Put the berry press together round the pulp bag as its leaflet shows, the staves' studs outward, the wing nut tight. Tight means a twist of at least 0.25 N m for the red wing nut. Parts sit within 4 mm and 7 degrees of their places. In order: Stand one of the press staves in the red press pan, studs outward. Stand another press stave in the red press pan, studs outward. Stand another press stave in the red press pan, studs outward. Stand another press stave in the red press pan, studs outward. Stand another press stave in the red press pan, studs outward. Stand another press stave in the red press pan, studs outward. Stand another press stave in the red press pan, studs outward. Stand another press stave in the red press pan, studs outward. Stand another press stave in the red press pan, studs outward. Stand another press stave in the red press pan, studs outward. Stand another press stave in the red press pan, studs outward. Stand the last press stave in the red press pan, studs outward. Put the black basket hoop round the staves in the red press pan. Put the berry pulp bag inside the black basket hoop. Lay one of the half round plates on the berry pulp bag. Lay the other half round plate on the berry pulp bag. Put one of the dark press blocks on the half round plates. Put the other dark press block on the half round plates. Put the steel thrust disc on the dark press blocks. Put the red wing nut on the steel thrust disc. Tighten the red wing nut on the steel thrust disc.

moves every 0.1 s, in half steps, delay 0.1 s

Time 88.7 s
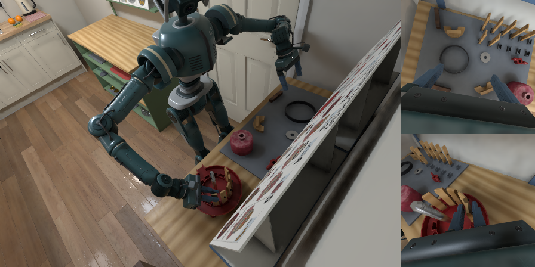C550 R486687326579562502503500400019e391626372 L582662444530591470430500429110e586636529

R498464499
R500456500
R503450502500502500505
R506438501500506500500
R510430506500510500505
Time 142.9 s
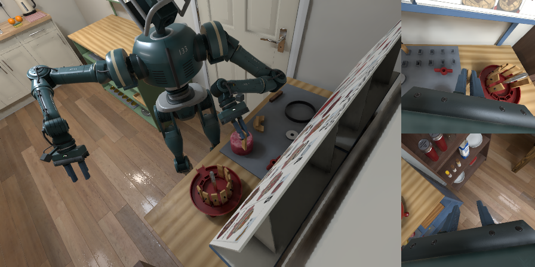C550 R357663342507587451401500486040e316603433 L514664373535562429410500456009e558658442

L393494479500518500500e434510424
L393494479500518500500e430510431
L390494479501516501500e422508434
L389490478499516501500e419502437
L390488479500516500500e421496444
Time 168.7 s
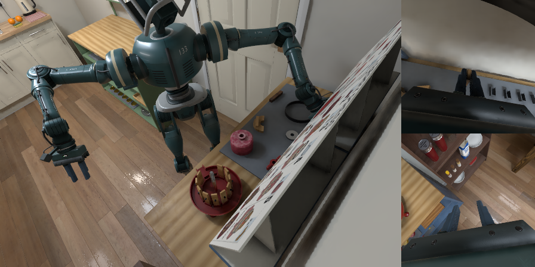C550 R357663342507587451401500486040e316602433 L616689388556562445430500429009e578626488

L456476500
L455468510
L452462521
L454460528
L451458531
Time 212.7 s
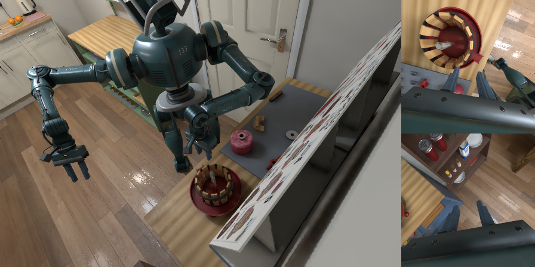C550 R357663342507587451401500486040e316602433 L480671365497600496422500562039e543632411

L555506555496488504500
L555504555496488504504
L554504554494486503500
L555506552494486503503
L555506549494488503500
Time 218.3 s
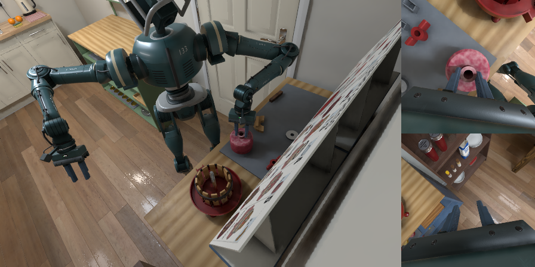C550 R357663342507587451401500486040e316602433 L518693400493598481406500535033e576636462

L499478501
L500484500
L500486497
hold
hold
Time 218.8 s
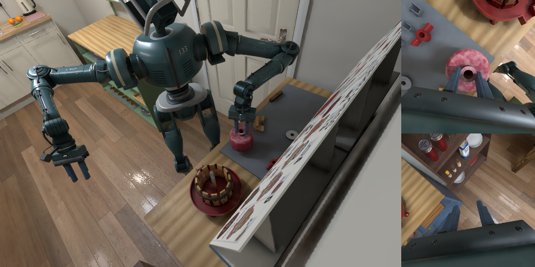C550 R357663342507587451401500486040e316602433 L518689400493598481406500535033e576635462

hold
L500492500
L500488500
L499480499
L499476499
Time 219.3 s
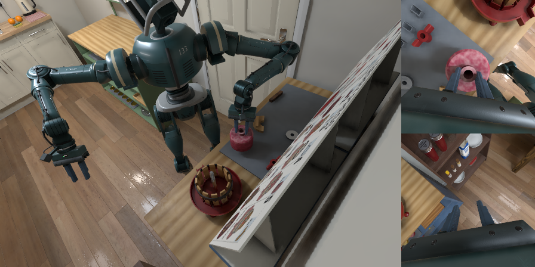C550 R357663342507587451401500486040e316602433 L518687400493598481406500535033e576634462

L497472497
L497468494
L497460492
L497454492
L495448490
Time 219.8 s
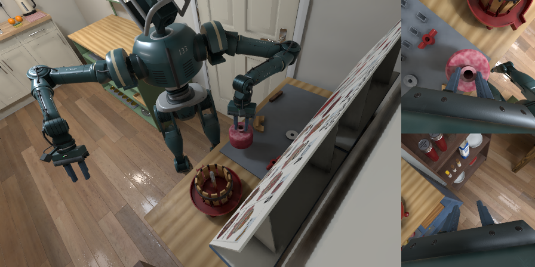C550 R357663342507587451401500486040e316602433 L517680399493598481406500535033e576633460

L493442487
L491438486
L491436486
L491436483
L491434480
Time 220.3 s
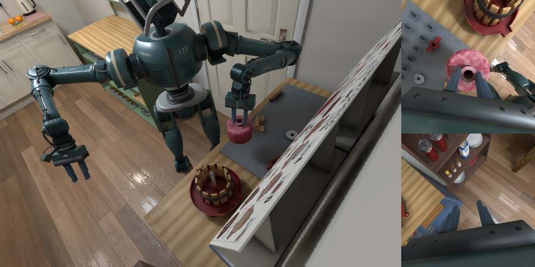C550 R357663342507587451401500486040e316602433 L515663395493598481406500535033e575629451

L485436475
L481440471
L473450461e480478445
Re500502500 L470458453
L466466449
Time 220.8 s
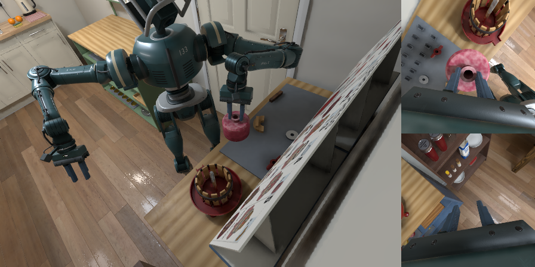C550 R357663342507587451401500486040e316603433 L510651387493598481406500535033e571624441

L466474446e466478446
Re500500500 L464486444499500501500e469476451
L462490442e466478451
Re499508501 L463492443e460488452
L464488442e459490453
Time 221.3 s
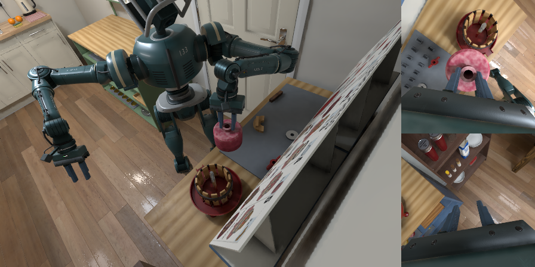C550 R357663342507587451401500486040e316604433 L500646371493598481406500535033e560618424

Re501492499 L467490442e458490457
L466496443e456494459
L466490443e455488460
L466490449e454488465
L469490451e457490467
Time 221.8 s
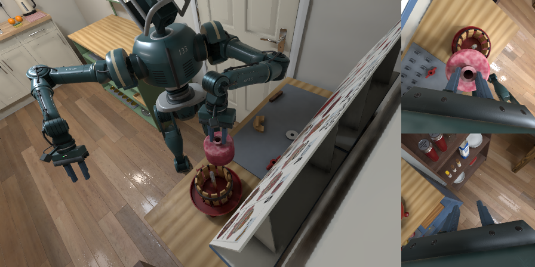C550 R357663342507587451401500486040e316602433 L491645356493598481406500535033e548616413

Re500502500 L470490456e458488471
L473490458
L475494465
L478492468
L484498474
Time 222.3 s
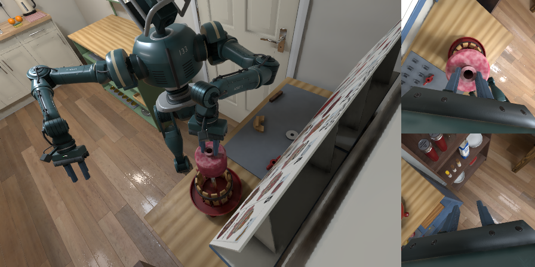C550 R357663342507587451401500486040e316602433 L484644345493598481406500535033e538614407

L491506483
L497512492
L500512497
L500508500
hold
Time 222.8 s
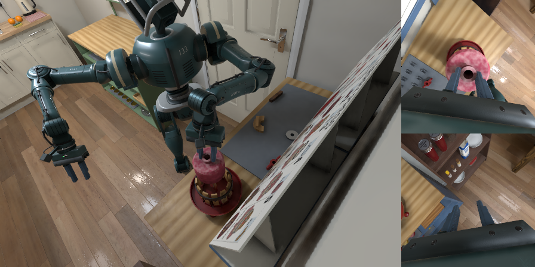C550 R357663342507587451401500486040e316602433 L483647342493598481406500535033e536615406

hold
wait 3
L501498501
L501500501
L499504501
L499506501
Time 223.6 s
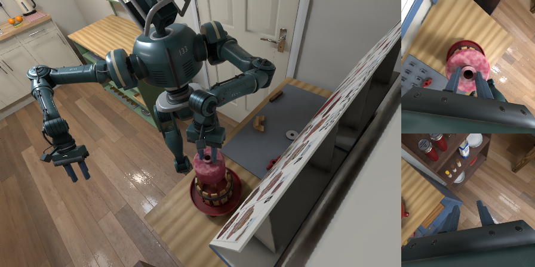C550 R357663342507587451401500486040e316602433 L483648342493598481406500535033e536616406

L500506500
L500506500
L500506500
L499506501
L499504501
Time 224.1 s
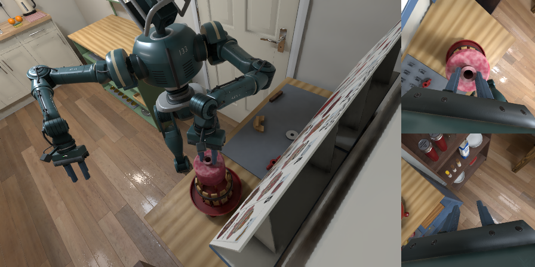C550 R357663342507587451401500486040e316602433 L483651342493598481406500535033e536617406

L499506501
L500506500
L500508500
L500506500
L500508503
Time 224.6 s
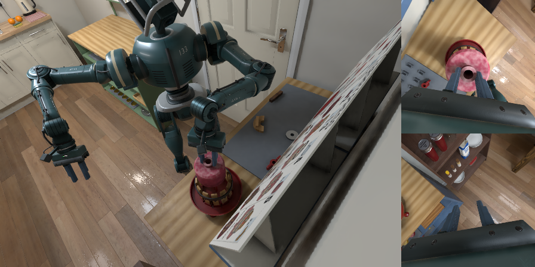C550 R357663342507587451401500486040e316602433 L483654342493598481406500535033e537619406

L501506501
L501508501
L500506500
L499508501
L500506500
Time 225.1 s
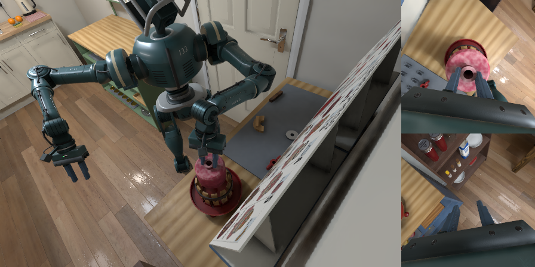C550 R357663342507587451401500486040e316602433 L483657342493598481406500535033e537620406

L500508500
L500508500
L501508501
L501506501
L501508501
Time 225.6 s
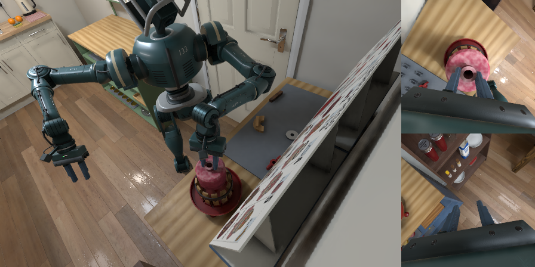C550 R357663342507587451401500486040e316602433 L483660342493598481406500535033e537622406

L499508501
L499508501
L499508501
L499508501
L500508500
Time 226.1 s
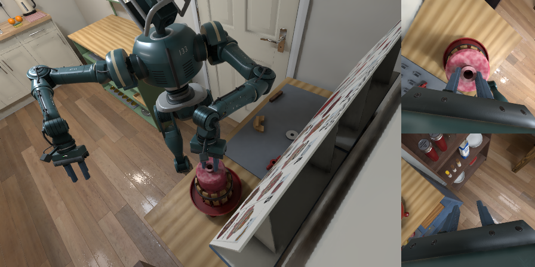C550 R357663342507587451401500486040e316602433 L483663342493598481406500535033e537624407

L499508501
L499508501
L499508501e501500501
L501508501e503498500
L501508501e501502501
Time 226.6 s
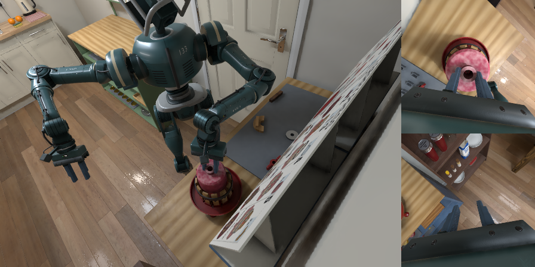C550 R357663342507587451401500486040e316602433 L483667342493598481406500535033e538625407

L500506500e500504500
L499506501e500502500
L500510503e501506501
L500506500e501502501
L500506500
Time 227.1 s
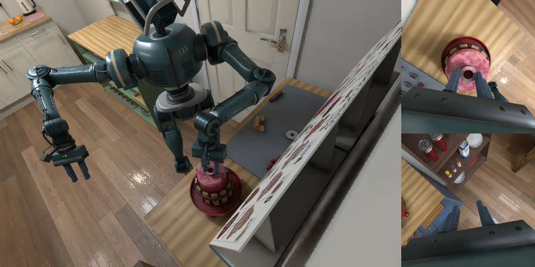C550 R357663342507587451401500486040e316602433 L483670342493598481406500535033e538626407

L500508500
L501508501
L501508501
L501506501
L499506501
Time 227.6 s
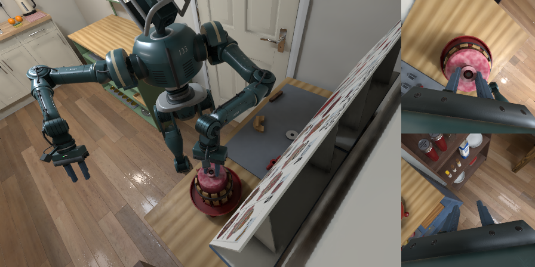C550 R357663342507587451401500486040e316602433 L483672342493598481406500535033e538628408

L499508501
L499508501
L499508501
L499506501
L499506501
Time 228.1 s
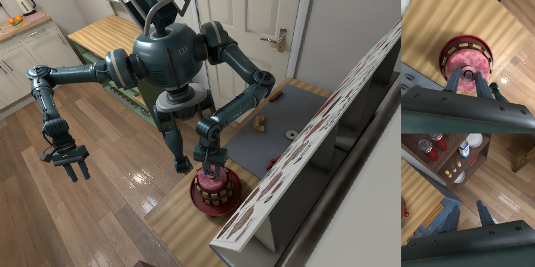C550 R357663342507587451401500486040e316602433 L483676342493598481406500535033e538629408

L499508501
L500508500
L500506500
L500506500
L500508503
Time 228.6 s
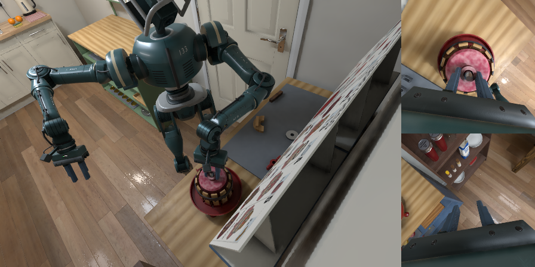C550 R357663342507587451401500486040e316602433 L483679342493598481406500535033e538631408

L500508503
L500508503
L500508500
L501508501
L501506501
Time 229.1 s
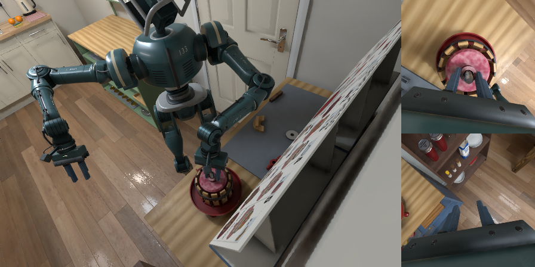C550 R357663342507587451401500486040e316602433 L483682343493598481406500535033e538633408

L500506500
L500508500
L499508501
L500508500
L500506500
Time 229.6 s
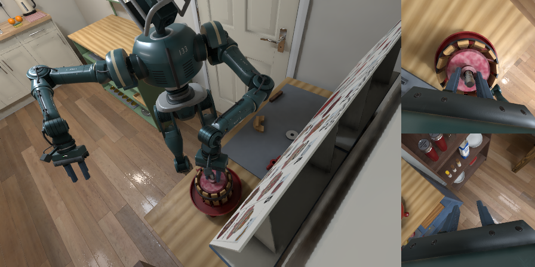C550 R357663342507587451401500486040e316602433 L483685343493598481406500535033e538634409

L500508500
L499506501
L499506501
L499504501
L500502500
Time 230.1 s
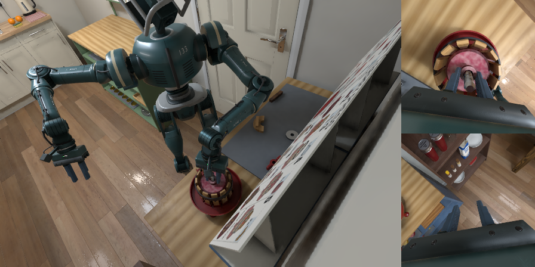C550 R357663342507587451401500486040e316602433 L483688343493598481406500535033e537636409

L500500500
L500500500
L500500500
L500500500
hold
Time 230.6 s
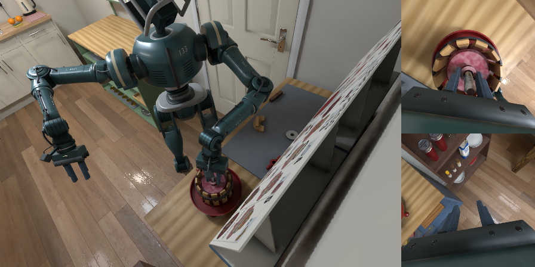C550 R357663342507587451401500486040e316602433 L483689342493598481406500535033e537636409

L501498501
L500498500
L500500500
L500502500
hold
L500496500
hold
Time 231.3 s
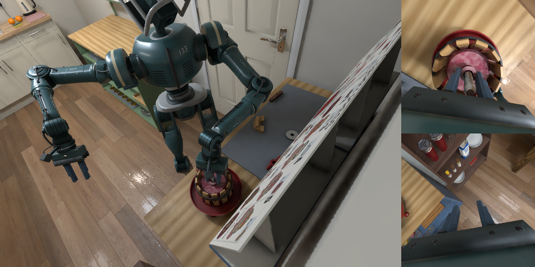C550 R357663342507587451401500486040e316602433 L483689342493598481406500535033e537636409

hold
hold
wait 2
L500500500500500500515
hold
hold
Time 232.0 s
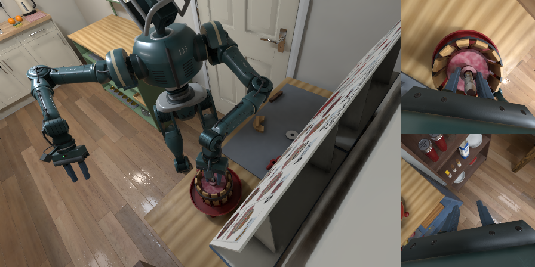C550 R357663342507587451401500486040e316602433 L483689342493598481406500535044e537636409

hold
hold
hold
L499496501
L499488501
L500478500
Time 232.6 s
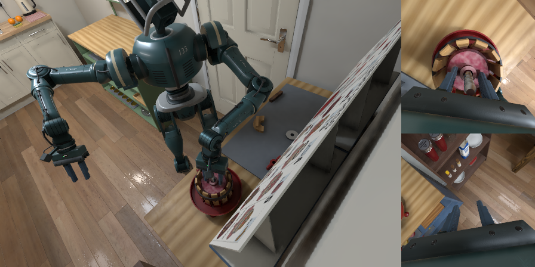C550 R357663342507587451401500486040e316602433 L483688342493598481406500535048e537636409

L501470499
L503460500
L501452501
L501444501
L500440500
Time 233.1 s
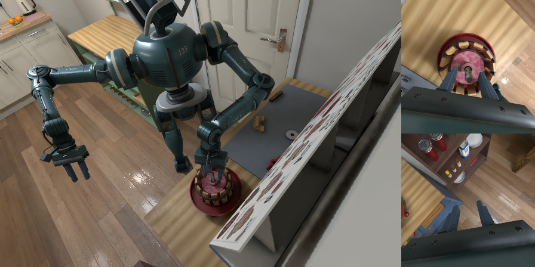C550 R357663342507587451401500486040e316602433 L483677342493598481406500535048e538631408

L504442507500506500500
L509450517501514499503
L516470526501522499500
L519490532503530500496
L524504539504534498500
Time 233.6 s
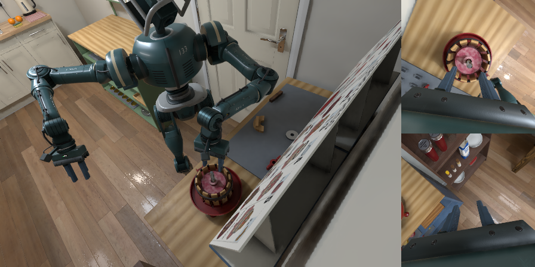C550 R357663342507587451401500486040e316602433 L485667347491598482411500546051e541627409

L527506542504536498500e537498524
L528506543503536497500
L528504543503536497500
L527506545503536497500
L530506544503536497500
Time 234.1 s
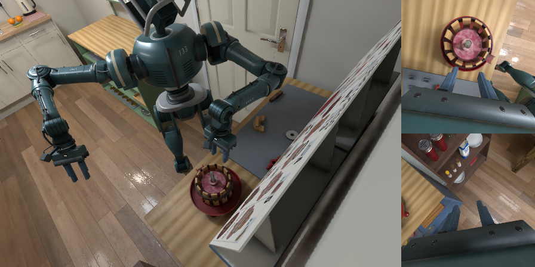C550 R357663342507587451401500486040e316603433 L492668358488599488431501572046e550627416

L528508546503536497503
L528508546503538497497
L528508546503538497500
L528508543503536497496
L527506545503536497500
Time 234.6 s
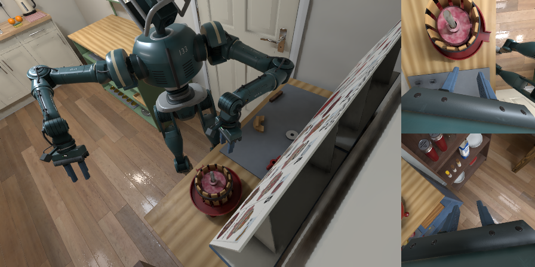C550 R357663342507587451401500486040e316603433 L501670371488599494462501592042e560629425

L527504545503536497500
L525506546501536496500
L525508546501536496500
L525510543501538496503
L525510540501538499497
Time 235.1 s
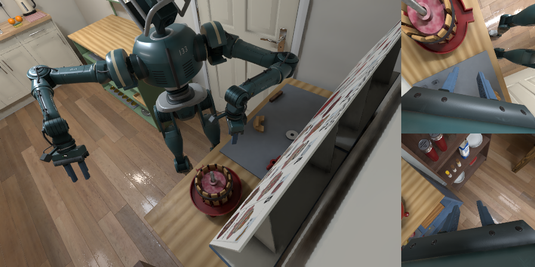C550 R357663342507587451401500486040e316603433 L508672382490600499495500600045e567629434

L525510540501536499500
L525510537500536497500
L525510537500536497500e519492535
L524512539500536497500
L524512539500536497500
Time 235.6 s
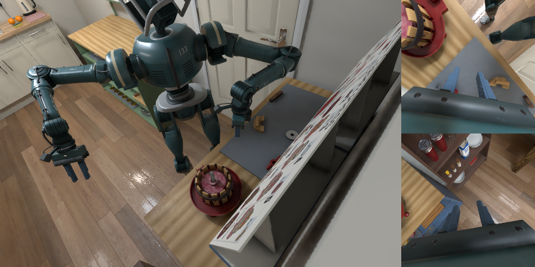C550 R357663342507587451401500486040e316602433 L514675393493600502528500596039e572628444

L524516539500538497503
L525516535499538499500
L526516533499536499500
L526514536500536497500
L525514537500536497497
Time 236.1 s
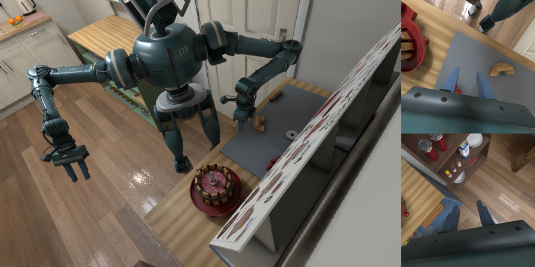C550 R357663342507587451401500486040e316602433 L521679402495600503559500581042e576628454

L525516537499536499500
L525516535499536499495
L525516535499538499500
L525516535499538499500
L524514536500536500500
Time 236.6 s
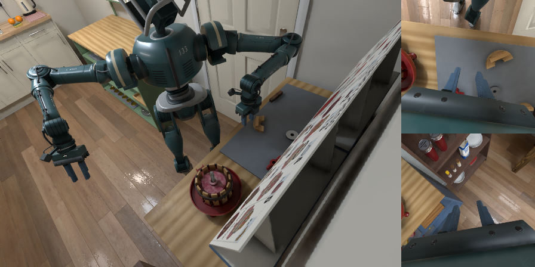C550 R357663342507587451401500486040e316602433 L528683412498600503582500557036e579626466

L522514535499536499500
L522514535499536499503
L522514535499536499500
L524514533499538499496
L524514533499538499500
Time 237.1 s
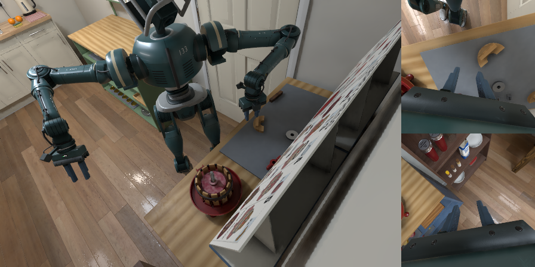C550 R357663342507587451401500486040e316602433 L534687421500600502596500526034e579623479

L524514533500536500500
L524516533499536501500
L521516533497534500500
L521516531499532499500
L518518528500528500500
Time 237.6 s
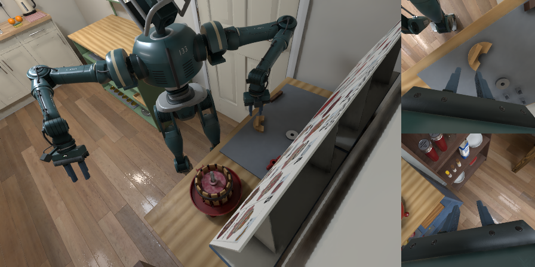C550 R357663342507587451401500486040e316602433 L539691429500600501600500495033e578619491

L515522525499524501503
L510532521497520500500
L509538517499516499500
L507540510500510500495
L504538504
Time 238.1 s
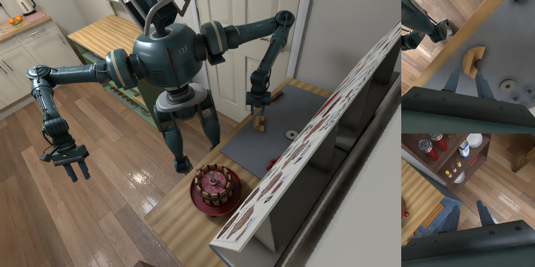C550 R357663342507587451401500486040e316602433 L542699434500600500598500478032e577617495

L500534500
L500528500
L500522500
L501516501
L499508501
